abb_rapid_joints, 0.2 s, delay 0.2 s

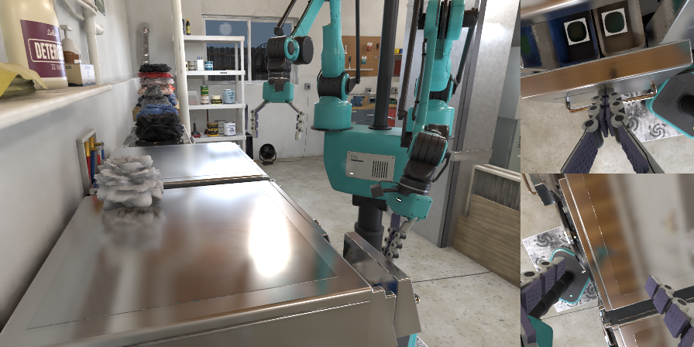R joints 3 15 133 3 80 -19, 503 -191 1193, 17 4 -98, 26 -97 0, 116. L joints 4 59 151 11 80 -50, 642 174 975, 18 -18 -97, -71 -71 0, 0. Torso joints 380. Camera 1401 271 1385, -83 -48 -28, -50 87 0
T_ROB_R: MoveAbsJ [3.3,14.5,133.2,3.1,80.3,-18.7], vmax, fine, tool0;
T_ROB_R: g_MoveTo 115.6;
T_ROB_L: MoveAbsJ [4.2,59.1,150.6,11.3,80.2,-50.2], vmax, fine, tool0;
T_ROB_L: g_MoveTo 0.0;
Set_torso [380.0];

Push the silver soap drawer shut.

T_ROB_R: MoveAbsJ [3.3,14.6,133.2,3.1,80.3,-18.8], vmax, fine, tool0;
T_ROB_R: g_MoveTo 116.0;
T_ROB_L: MoveAbsJ [2.4,60.6,148.1,11.2,79.7,-48.5], vmax, fine, tool0;
